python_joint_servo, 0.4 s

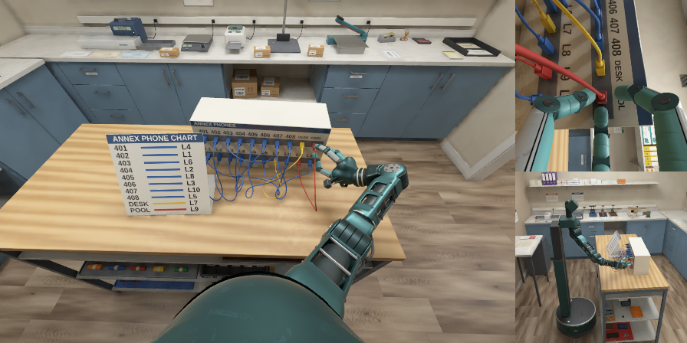R joints 45 48 51 59 -108 -49, 627 -221 154, 82 58 0, 32 -45 83, 25, tips 0 -17 153, 24 14 152, -15 8 153. Torso joints 670. Base. Head 0 50. Camera 107 0 661, 64 0 -77, 0 -100 0
arm.servo_j([0.791, 0.845, 0.895, 1.024, -1.889, -0.860])
arm.gripper.move(0.025)
arm.move_thumb(0.000, -0.017, 0.153)
arm.move_index(0.024, 0.014, 0.152)
arm.move_middle(-0.015, 0.008, 0.153)
torso.move(0.670)
base.move(0.000, 0.000, 0.000)
head.move(-0.001, 0.872)

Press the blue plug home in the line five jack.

arm.servo_j([0.812, 0.865, 0.853, 1.018, -1.895, -0.890])
arm.gripper.move(0.024)
arm.move_thumb(0.000, -0.016, 0.153)
arm.move_middle(-0.014, 0.009, 0.153)
